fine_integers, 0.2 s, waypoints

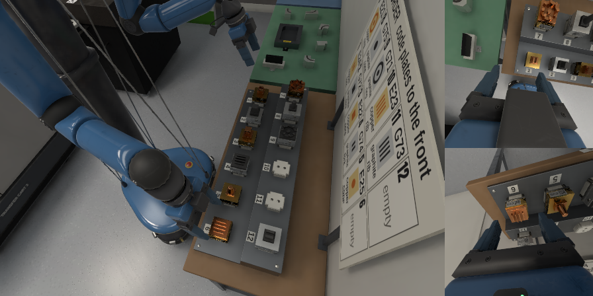R 487 -292 104, 41 2 -91, -3 100 0, 80. L 424 281 170, 42 3 -90, 7 -100 0, 80. Base. Camera 622 -439 685, -25 50 -83, 93 36 -7
48706,-29230,10383,-446,27206,132,7984,42408,28111,16965,-30456,-1063,-6811,7975,0,0,0

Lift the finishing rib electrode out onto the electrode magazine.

48798,-29471,9908,-994,27225,180,7984,42467,28088,17027,-30470,-1079,-6833,7974,-5,-12,1
